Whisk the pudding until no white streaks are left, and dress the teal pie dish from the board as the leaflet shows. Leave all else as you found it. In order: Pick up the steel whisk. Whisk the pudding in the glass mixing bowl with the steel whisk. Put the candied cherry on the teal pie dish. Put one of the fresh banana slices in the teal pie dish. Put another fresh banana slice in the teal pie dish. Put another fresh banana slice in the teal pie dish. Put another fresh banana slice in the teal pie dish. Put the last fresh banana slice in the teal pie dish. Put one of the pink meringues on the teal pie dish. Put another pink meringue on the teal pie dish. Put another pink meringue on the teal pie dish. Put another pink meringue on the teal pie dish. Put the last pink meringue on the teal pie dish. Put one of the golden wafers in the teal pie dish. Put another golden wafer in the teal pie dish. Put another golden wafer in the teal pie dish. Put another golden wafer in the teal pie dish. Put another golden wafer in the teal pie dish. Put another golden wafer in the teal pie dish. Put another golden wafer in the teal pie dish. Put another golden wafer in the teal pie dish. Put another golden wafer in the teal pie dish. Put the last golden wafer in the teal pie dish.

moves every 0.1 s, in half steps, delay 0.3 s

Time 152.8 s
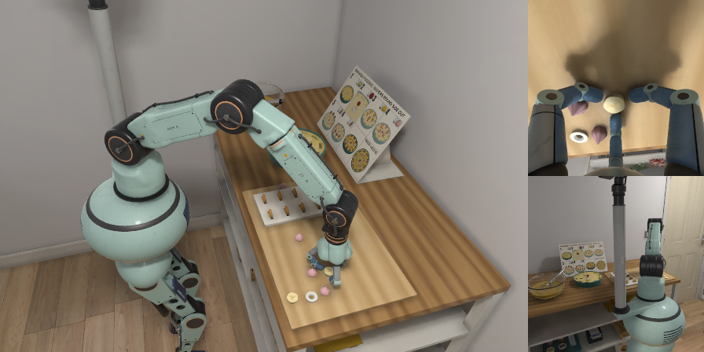C541 R548733418500600500590500456037t500474632i523513632m477513632e487615447

Rt500497500i496498500m504498500
Ri496497500m499500500
Ri496497500
Ri496498500
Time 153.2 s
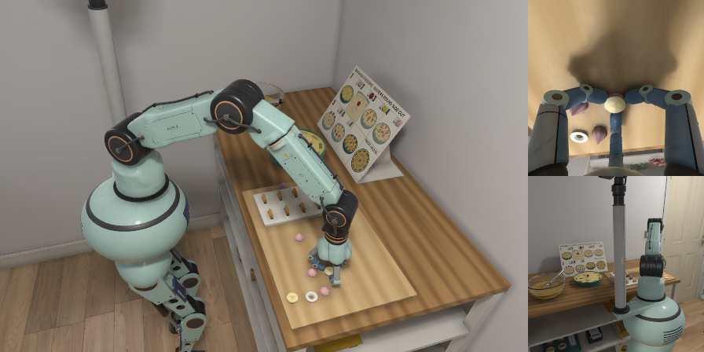C541 R548733418500600500590500456029t500477633i519511633m480511633e487615447

Ri496498500
Ri496498500
Ri496498500
Rt500503500i499499499m502499500
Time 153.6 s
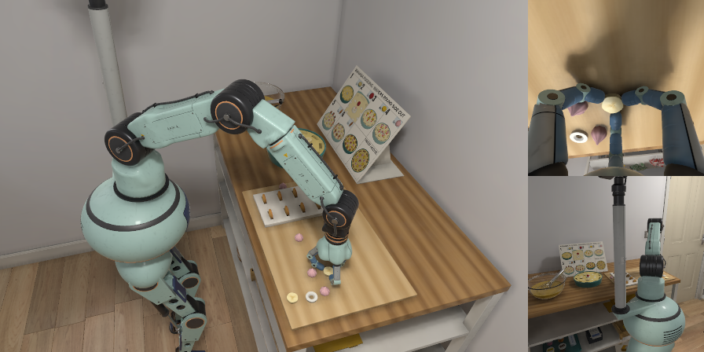C541 R548733418500600500590500456028t500474632i515509632m480511632e487615447

Rt500505499i499499498m504498498
Rt500504499
Rt500504499i498498498
Ri498498499m503497499
